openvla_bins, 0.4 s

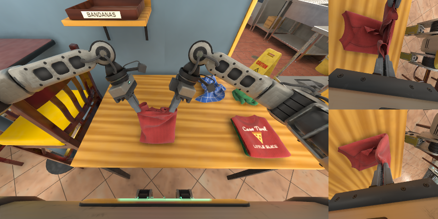R 31 -5 430, -34 74 58, 4 62 -78, 4. L -104 -4 433, 34 75 57, -5 62 -78, 4. Base. Head 0 52. Camera 516, 0 -62 -79

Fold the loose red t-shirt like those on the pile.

128 115 162 131 129 129 0 129 115 161 133 127 129 14 128 128 128 128 128
